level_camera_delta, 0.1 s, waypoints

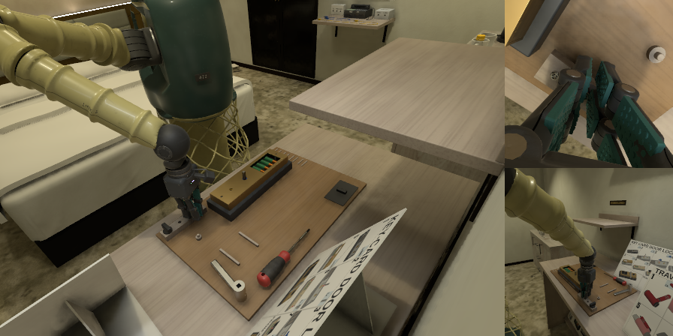R -221 574 567, 0 100 0, -34 0 -94, 8. Base. Camera 620, -6 61 79, 100 9 0

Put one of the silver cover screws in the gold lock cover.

R500484500500500500492 B500500500
